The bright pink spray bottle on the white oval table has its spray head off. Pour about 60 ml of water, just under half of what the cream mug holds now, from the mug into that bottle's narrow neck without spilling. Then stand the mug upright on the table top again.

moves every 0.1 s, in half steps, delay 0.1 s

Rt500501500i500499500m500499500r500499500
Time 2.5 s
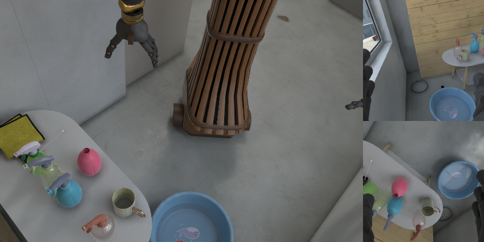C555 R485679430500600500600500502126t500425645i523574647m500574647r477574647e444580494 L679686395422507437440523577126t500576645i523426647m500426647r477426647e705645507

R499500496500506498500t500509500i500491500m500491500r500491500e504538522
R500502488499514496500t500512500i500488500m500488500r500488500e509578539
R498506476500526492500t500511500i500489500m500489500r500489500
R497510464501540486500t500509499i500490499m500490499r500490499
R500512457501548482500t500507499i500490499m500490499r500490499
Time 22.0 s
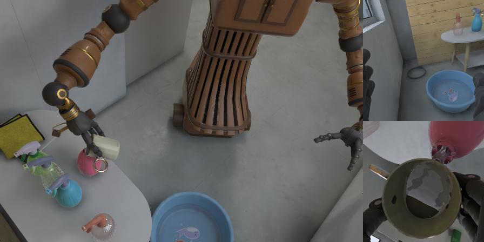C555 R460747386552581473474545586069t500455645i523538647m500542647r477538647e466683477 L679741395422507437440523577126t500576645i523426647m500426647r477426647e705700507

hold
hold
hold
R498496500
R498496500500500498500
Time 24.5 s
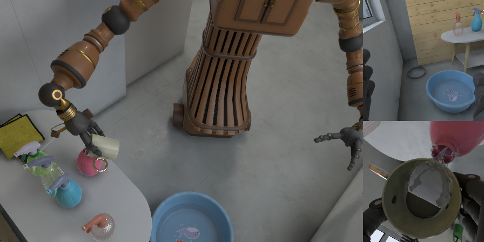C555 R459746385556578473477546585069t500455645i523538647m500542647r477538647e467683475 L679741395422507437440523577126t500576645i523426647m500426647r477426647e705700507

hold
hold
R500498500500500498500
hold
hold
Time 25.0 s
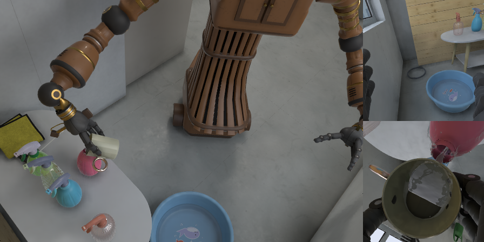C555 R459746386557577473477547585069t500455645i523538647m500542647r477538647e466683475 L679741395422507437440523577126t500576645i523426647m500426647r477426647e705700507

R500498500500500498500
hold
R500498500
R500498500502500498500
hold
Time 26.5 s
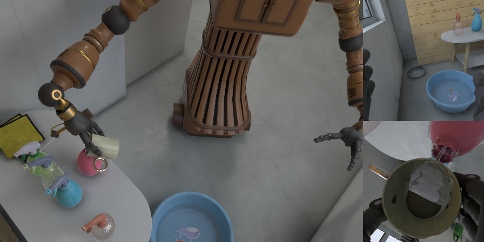C555 R459746386556578473477546585069t500455645i523538647m500542647r477538647e466683476 L679741395422507437440523577126t500576645i523426647m500426647r477426647e705700507

R506502501498500523500
R506500501498500521500
R504498501498500513500
hold
hold
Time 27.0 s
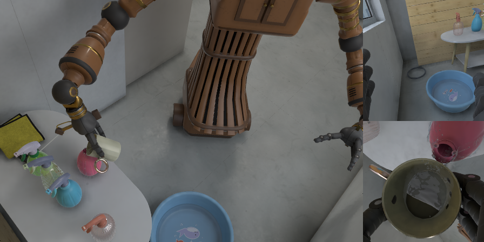C555 R461747386540587472468542585069t500455645i523538647m500542647r477538647e465684482 L679741395422507437440523577126t500576645i523426647m500426647r477426647e705700507

hold
hold
hold
hold
hold
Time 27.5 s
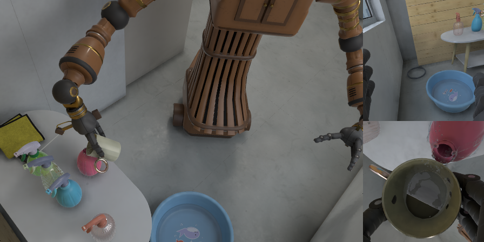C555 R461747386540587472468542585069t500455645i523538647m500542647r477538647e465684482 L679741395422507437440523577126t500576645i523426647m500426647r477426647e705700507

hold
hold
hold
hold
R500498500500500502500
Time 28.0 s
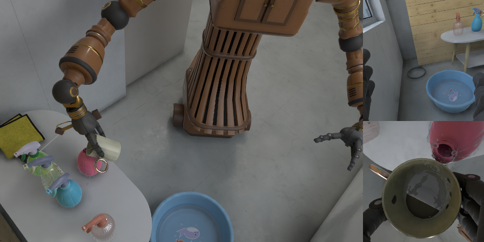C555 R461747386540587472468542585069t500455645i523538647m500542647r477538647e465684482 L679741395422507437440523577126t500576645i523426647m500426647r477426647e705700507

R502498502501500504500
R504498501500500510500t500531494i500482496m500482497
R506498501499500516500
R513496502498500523500
R516494499497498527500
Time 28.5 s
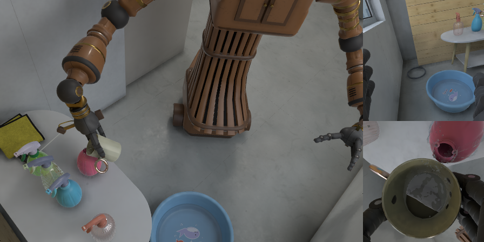C555 R461747386533590472465539585069t500455645i523538646m500542647r477538647e465684484 L679741395422507437440523577126t500576645i523426647m500426647r477426647e705700507

R518492497498496531500
R517492493498494533500
R516490489496490531500
R515488483495484529500
R514486479495482529500
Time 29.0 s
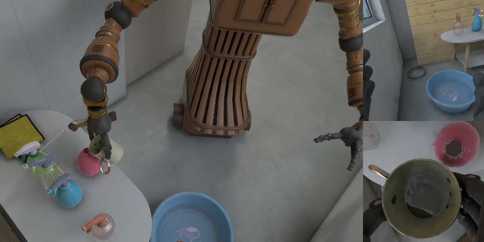C555 R465746384507595470450530582069t500455645i523538646m500542647r477538647e467688487 L679741395422507437440523577126t500576645i523426647m500426647r477426647e705700507

R516488477493480528500
R518488474493478526500
R517490472493476526500
R518494468492476524500
R518498468492474522500
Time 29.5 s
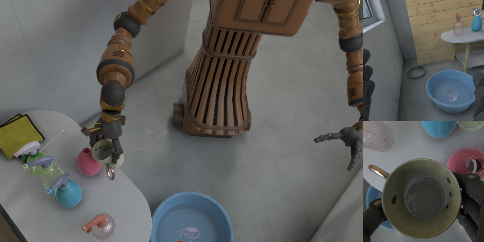C555 R469743378491593465431519570069t500455645i523538646m500542647r477538647e476695484 L679741395422507437440523577126t500576645i523426647m500426647r477426647e705700507

R520498468490472520500
R520502466489472518500
R522508463489472516500
R524512463491472516500
R524516463490470514500
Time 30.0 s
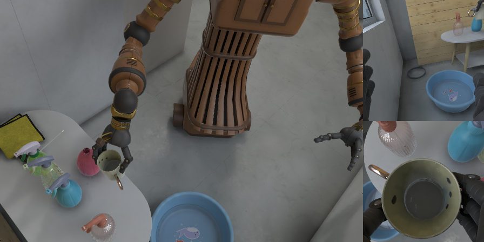C555 R475743367483586452411508545069t500455645i523538646m500542647r477538647e485701481 L679741395422507437440523577126t500576645i523426647m500426647r477426647e705700507

R523522461490468512500
R525532459491468508500
R525542459491468506500
R525552461493468505500
R524562465496472503500
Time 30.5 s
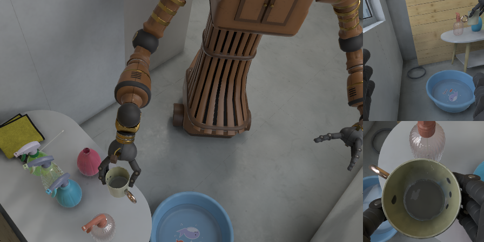C555 R481752355491580441401501516069t500455645i523538646m500542647r477538647e493705475 L679741395422507437440523577126t500576645i523426647m500426647r477426647e705700507

R519564472498478500500
R515564481498482500500
R508556488498490500500
R503544495500496500500
R502530500500498500500
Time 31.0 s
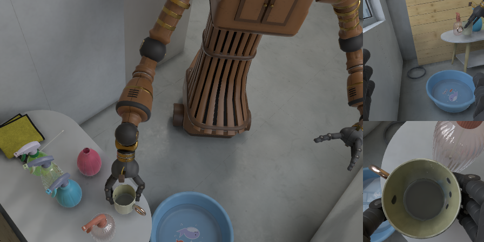C555 R486769348502579438400499496069t500455645i523538646m500542647r477538647e501705467 L679741395422507437440523577126t500576645i523426647m500426647r477426647e705700507

R502520500
R500512500
R498506500
hold
hold
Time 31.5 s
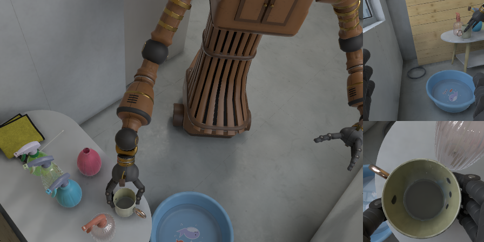C555 R487775348502579439400499495069t500455645i523538646m500542647r477538647e502705464 L679741395422507437440523577126t500576645i523426647m500426647r477426647e705700507

hold
hold
Rt500524497i500487498m500486499r500487498
Rt500508500i500495500m500495500r500495500
Rt500499500i500501500m500501500r500501500
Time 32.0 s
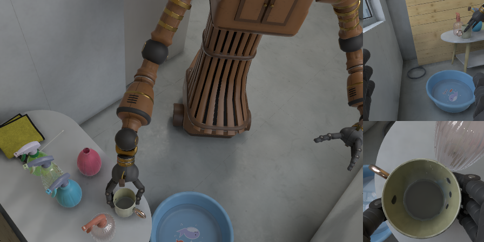C555 R487775348502579438400499495069t500455645i523538646m500542647r477538647e502704464 L679741395422507437440523577126t500576645i523426647m500426647r477426647e705700507

Rt500498500i500502500m500502500r500502500
Rt500497500i500503500m500503500r500504500
Rt500497500i500504500m500504500r500504500
Rt500490500i500514500m500510500r500513500
Rt500493500i500512500m500508500
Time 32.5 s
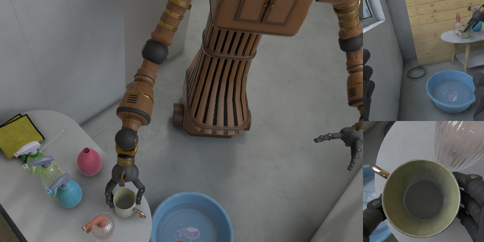C555 R487775348502579438400499495076t500451645i523541646m500545647r477541647e502704464 L679741395422507437440523577126t500576645i523426647m500426647r477426647e705700507

Rt500496500
Ri500503500
hold
hold
R500498502
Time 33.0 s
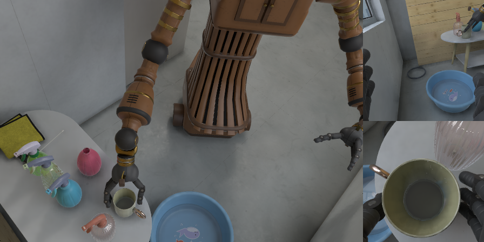C555 R486775348502579438400499495089t500446645i523553647m500552647r477552647e502704464 L679741395422507437440523577126t500576645i523426647m500426647r477426647e705700507

R501490504
R499476506
R500458512
R499444518
R500434520
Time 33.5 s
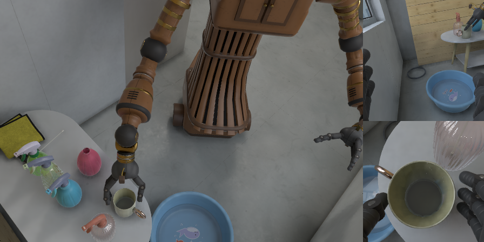C555 R486770349502579438400499495089t500446645i523553647m500552647r477553647e500705468 L679741395422507437440523577126t500576645i523426647m500426647r477426647e705700507

R498426523
R499420529
R498416533
R498420535
R498432535
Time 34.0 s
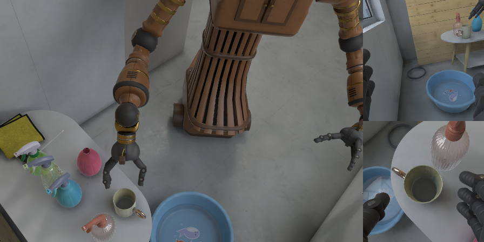C555 R486749357502579438400499496089t500446645i523553647m500552647r477553647e490704478 L679741395422507437440523577126t500576645i523426647m500426647r477426647e705700507

R499454527
R499474516
R499488506
R500496502
R500498500
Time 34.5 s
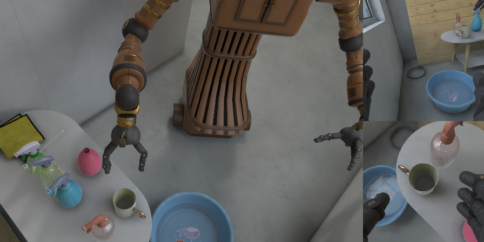C555 R486738363502579438400499495089t500446645i523553647m500552647r477553647e482700484 L679741395422507437440523577126t500576645i523426647m500426647r477426647e705700507

hold
hold
hold
hold
hold
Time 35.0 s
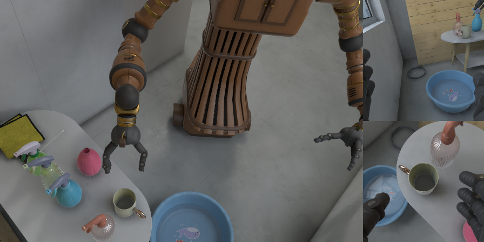C555 R486737363502579438400499495089t500446645i523553647m500552647r477553647e482700484 L679741395422507437440523577126t500576645i523426647m500426647r477426647e705700507

hold
hold
hold
hold
hold
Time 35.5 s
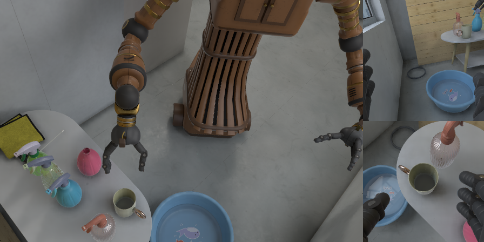C555 R486737363502579438400499495089t500446645i523553647m500552647r477553647e482700484 L679741395422507437440523577126t500576645i523426647m500426647r477426647e705700507

hold
hold
hold
hold
